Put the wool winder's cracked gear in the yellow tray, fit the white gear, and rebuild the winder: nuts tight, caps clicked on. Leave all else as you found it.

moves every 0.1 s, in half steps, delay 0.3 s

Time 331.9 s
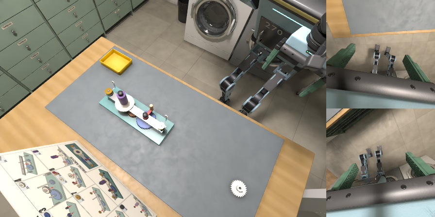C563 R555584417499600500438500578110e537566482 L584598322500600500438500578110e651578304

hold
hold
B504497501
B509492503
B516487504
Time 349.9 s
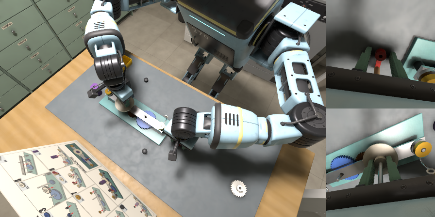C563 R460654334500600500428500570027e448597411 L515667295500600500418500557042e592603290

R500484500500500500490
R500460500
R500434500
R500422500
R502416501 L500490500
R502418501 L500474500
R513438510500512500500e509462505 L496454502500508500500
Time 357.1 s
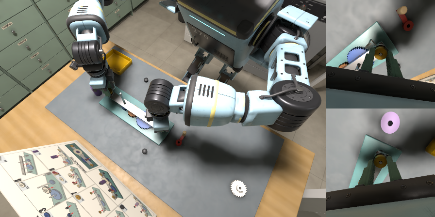C563 R443651347500600500485500599028e441591424 L498652308500600500520500402027e574590297

R498500499500388500500 L500500500500386500500
R499500497500430500500 L500500500500386500500
R499500497500474500500 L500498500500384500500
L500498500500384500500e499476509
L500500500500384500500
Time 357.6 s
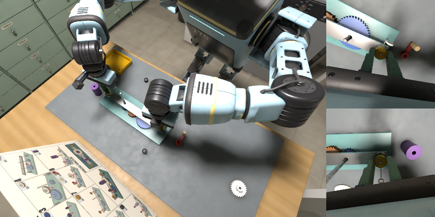C563 R442651347500600500405500532028e440594424 L498651308500600500595500470027e573586299

L499500502500384500500
L500500500500392500500
L500500500500432500500
L500500500500474500500
hold
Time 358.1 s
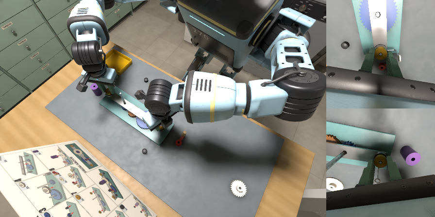C563 R442651347500600501402500520028e440594423 L498651308500600500572500570027e573581301

hold
R499498497499528502515 L500496500500528500515
R501494498499558502507 L499492502500558500508
R499492497499588502500 L500492500500588500500
R499490497499608502500e505478499 L501496498500608500500
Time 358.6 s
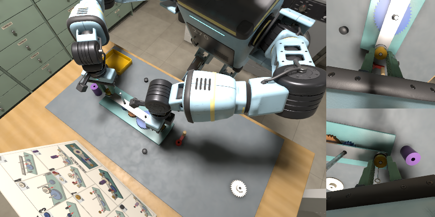C563 R442651347500600501402500520028e440594424 L498651308500600500547500588027e573580301

R499488497499618502500 L501498498500616500500
R500496500500620500500 L498498499499618502500
R500502500500620500500 L500502500500618500500e503514495
R500500500500618500500 L500500500500618500500
R502500501500618500500e504484500 L500498500500618500500
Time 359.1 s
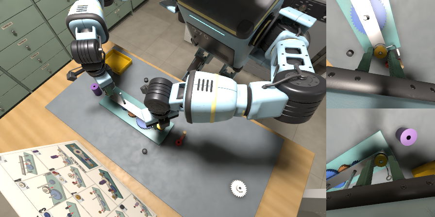C563 R442650346500600500448500585035e441590423 L498650308500600500597500526035e573583299

R500500500500618500500 L500500500500620500500
R501500498500620500500 L500502500500620500500
R500502500500620500500 L500502500500618500500
R500500500500618500500e504482500 L500500500500618500500e500510500
R500500500500618500500 L500498500500620500500
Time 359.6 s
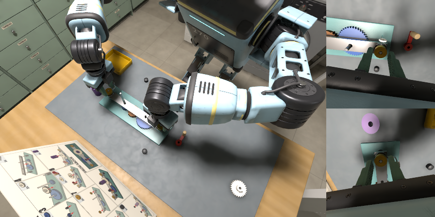C563 R442650347500600500552500585035e442588423 L498650308500600500567500426035e574587298

R500498500499618502500 L500500500500618500500
R500500500500620500500 L500502500500618500500
R500500500500620500500e509480496 L500500500500618500500e501508498
R500502500500620500500 L500500500500620500500
R500498500500618500500 L500500500500620500500
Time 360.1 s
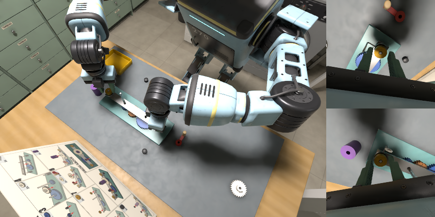C563 R442650347500600500600500492035e443584423 L498650308500600500464500407035e574591297

R500500500500618500500 L500500500500618500500e501506498
R500500500500618500500 L500500500500618500500
R500500500500620500500 L501500498500618500500
R500502500500620500500e516478493 L501502498501620498500
R500498500500618500500 L500498500500618500500
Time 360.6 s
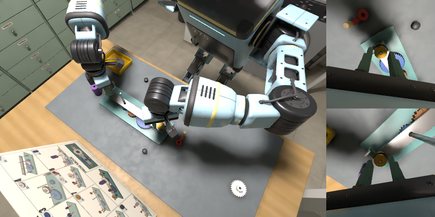C563 R442650346500600500537500407035e446579422 L498650308500600500400500490035e574594296

R502498501500618500500 L499500502500618500500e498504499
R500498500500614500500 L500500500500616500500
R500506500500596500500e503498495 L500506500500598500500
R499510502500572500500 L500512500500572500500
R499508502501540498500 L499508502500540500500
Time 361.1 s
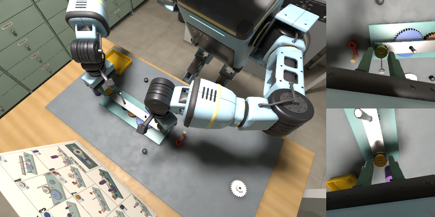C563 R443650346500600500434500425035e449574421 L498650308500600500446500584035e574596296

R500502500500514500500
R500502500500502500500 L500500500
hold
R500500500500492500489 L500500500500492500489
R500500500500452500500e487516506 L500500500500452500500
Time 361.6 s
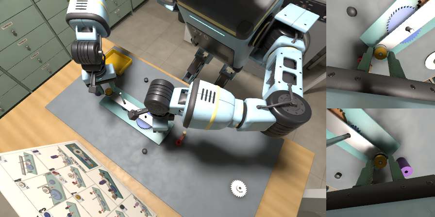C563 R442651346500600500404500471035e450573420 L498651308500600500499500600035e574598296

R500500500500410500500e476534513 L500500500500410500500
R500500500500388500500 L500500500498388499500
R500500500500380500500 L500500500500380500500e497486501
R500500500500380500496 L500498500500378500500
R500500500500380500500 L500498500500378500500
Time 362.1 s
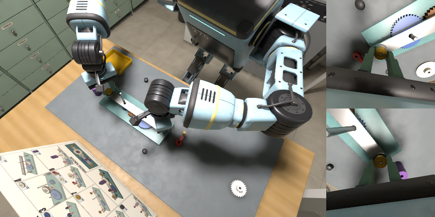C563 R443651346500600500419500441027e448576421 L498651308500600500466500594029e574597296

R500500500500378500500 L500498500500380500500
R498500499500378500500 L500498500500380500500
R498500499500380500500 L500498500500380500500e503486502
R498500499500380500500e496512500 L500500500500378500500
R498500499500380500500 L500500500500380500500
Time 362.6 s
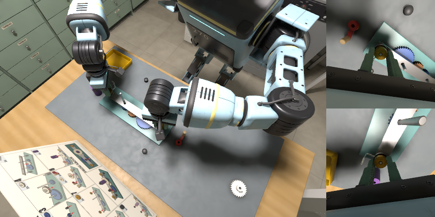C563 R443651347500600500517500401027e444583423 L498651308500600500401500511028e574595296

R498500499500380500500 L500500500500380500500
R498500499500380500500 L500500500500380500500
R498500499500378500500 L500500500500378500500e501488503
R498500499500380500500e497510501 L502500501500378500500
R500500500500380500500 L502500501500380500500
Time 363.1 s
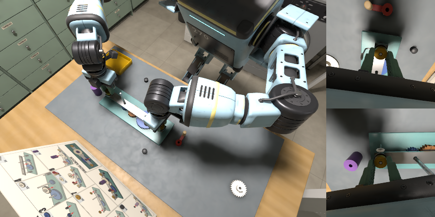C563 R443651347500600500596500472027e442587423 L498651308500600500447500415027e574592297

R500500500500380500500 L502500501500380500500
R500500500500380500500 L500500500500380500500e500484504
R500500500500378500500 L500500500500380500500
R500500500500378500500e499504497 L500500500500380500500
R500500500500380500500 L502498501500378500500
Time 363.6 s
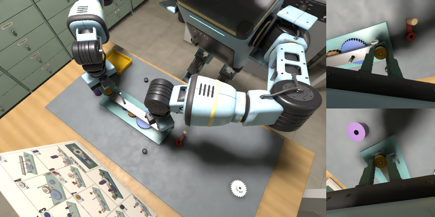C563 R442651347500600500567500574027e441591424 L498651308500600500553500415027e574589297

R500500500500380500500 L502498501500378500500e499482506
R500500500500380500500 L502498501500380500500
R500500500500380500500 L500498500500380500500e498480508
R500500500500378500500 L500498500500380500500
R500500500500384500500 L500498500500384500500
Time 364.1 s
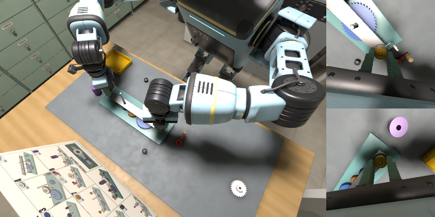C563 R442651347500600500463500593027e440593424 L498651308500600499599500511027e574585299

R500500500500424500500 L500498500500424500500
R500500500500470500500 L500498500500470500500
hold
hold
R500498500500528500514 L500496500500526500515e502496501
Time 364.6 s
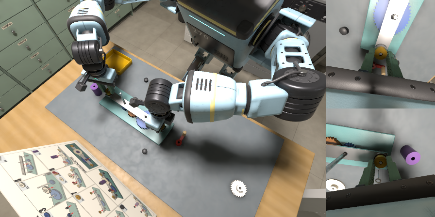C563 R442651346500600500402500520027e440596424 L498651308500600500546500589027e573581300

R500496500500558500508 L500494500500558500508
R500494500500588500500e504486498 L500494500500588500500
R500494500500608500500 L500498500500608500500
R501496498500618500500 L500500500500618500500
R500498500500620500500 L500500500500620500500e501514494
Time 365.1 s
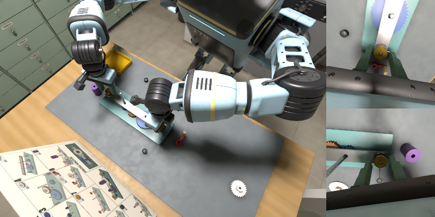C563 R442651346500600500407500537040e440595424 L498650308500600500561500579035e573581300

R500500500500620500500 L500500500500620500500
R500500500500620500500e504486498 L500500500500618500500
R500502500498620499500 L500502500500620500500
R500500500498620499500 L498500499500620500500
R500500500500620500500 L500500500500620500500
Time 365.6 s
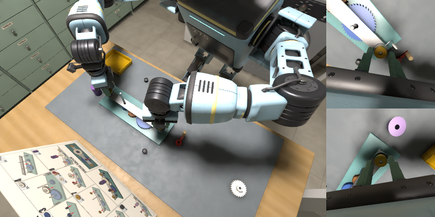C563 R442650346499600500487500599035e441592424 L498650308500600500599500486035e574585299

R500498500500620500500e507482497 L500500500500618500500e502508497
R500500500500620500500 L500500500500620500500
R500500500500620500500 L500500500500620500500
R500500500500620500500 L500500500500620500500
R500500500500620500500e505484499 L500500500500620500500e501508498
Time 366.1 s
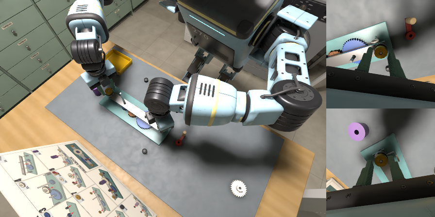C563 R442650347500600500583500555035e442589423 L498650308500600500531500405035e574589297

R500500500500620500500 L501500498500620500500
R500498500500620500500 L500500500500620500500
R500500500500620500500 L500500500500618500500
R500500500500618500500e508480498 L500500500500618500500e499506497
R500500500500620500500 L500502500500620500500
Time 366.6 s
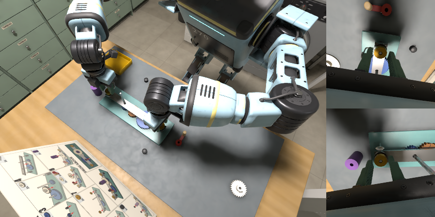C563 R442650347500600500586500449035e443585423 L498650308500600500428500430035e574592297

R500500500500620500500 L500500500500620500500
R500500500500620500500 L500500500500620500500
R500500500500620500500e512478496 L500500500500620500500e498504499
R500500500500620500500 L500500500500620500500
R500500500500616500500 L500500500500616500500
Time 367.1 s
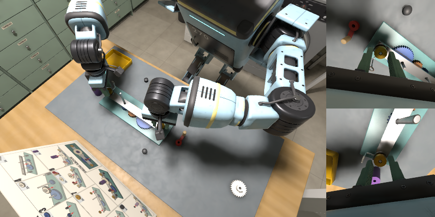C563 R442650346500600500493500400035e445581422 L498650308500600500406500533035e574595296

R500504500500598500500 L500504500500598500500
R500508500500574500500 L500508500500574500500
R500506500500540500500 L502506501500540500500
hold
hold
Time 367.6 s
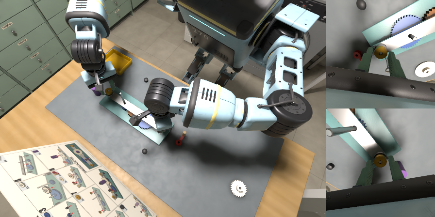C563 R442650346500600500410500457035e448576421 L498650308500600500481500598035e574598296

hold
R500500500500452500489 L500500500498452499489e499490502
R500500500500406500500 L500500500498406499500
R499500502500386500500e491514504 L499498502500388500500
R499500502500386500500 L498498499500386500500
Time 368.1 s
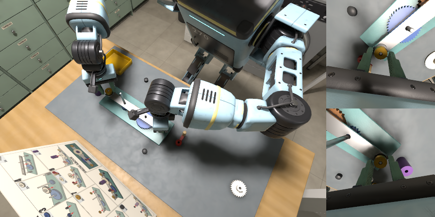C563 R442651346500600500404500473035e448576421 L498651308500600500499500600035e574599295

R500500500500382500495 L498498499500382500500
R500500500500380500500 L498498499500380500496e500490500
R500500500500380500500 L498498499499380502500
R500500500500380500500 L499498497499380502500
R500500500500380500500 L501498498500380500500e503486502
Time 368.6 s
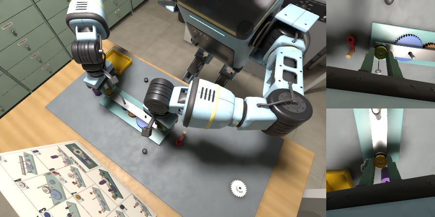C563 R443651347500600500469500405027e445580422 L498651308501600500416501555027e574597296

R500500500500380500500e495514501 L501498498500378500500
R500500500500378500500 L501498498500378500500
R500500500500378500500 L501498498500378500500
R500500500500380500500 L501498498498380499500
R500500500500380500500e497508501 L503498499498380499500
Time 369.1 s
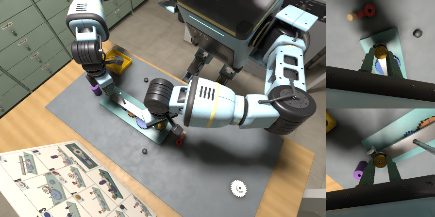C563 R443651347500600500572500430027e443585423 L498651308500600501414500449027e574593296

R500500500500378500500 L503498499500378500500
R500500500500378500500 L503498499500378500500
R500500500500380500500 L503498499501380498500e500484504
R500500500500380500500 L502498501501380498500
R500500500500380500500 L502498501500380500500
